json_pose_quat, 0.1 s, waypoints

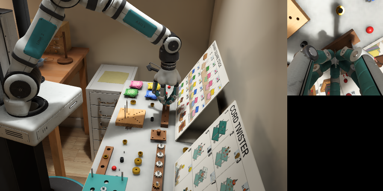R 512 295 71, 0 0 -100, 98 22 0, 14, tips 0 -16 146, 14 -4 146, 9 12 146, -9 12 145, -14 -5 146. Base. Camera 748 -686 658, -28 82 -49, 94 34 3
{"arm": {"position": [0.512, 0.295, 0.071], "rotation": [0.000, -0.624, -0.782, -0.002], "gripper": 0.014, "thumb": [0.000, -0.016, 0.146], "index": [0.014, -0.004, 0.146], "middle": [0.009, 0.012, 0.146], "ring": [-0.009, 0.012, 0.145], "little": [-0.014, -0.005, 0.146]}, "base": [0.000, 0.000, 0.000]}

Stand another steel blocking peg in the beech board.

{"arm": {"rotation": [0.000, -0.627, -0.779, 0.001], "gripper": 0.009, "thumb": [0.000, -0.013, 0.147], "index": [0.010, -0.003, 0.147], "middle": [0.007, 0.009, 0.146], "ring": [-0.008, 0.010, 0.147], "little": [-0.011, -0.004, 0.146]}, "base": [0.001, 0.000, 0.000]}
